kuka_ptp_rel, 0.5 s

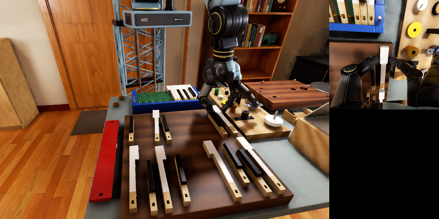R joints 6 52 7 102 -1 25 -75, 724 17 28, 2 8 -100, 26 96 8, 29, tips 0 -27 176, 30 124 157, 0 25 178, -30 125 157. Torso joints 580. Camera 1136 -387 337, -78 37 -51, 42 91 1

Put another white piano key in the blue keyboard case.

PTP_REL {A1 0.05, A2 0.32, A3 0.00, A4 -0.13, A5 -0.03, A6 -0.17, A7 -0.05}
GRIP(29.1)
SET_thumb({thumb_x 0.0, thumb_y -0.1, thumb_z -0.2})
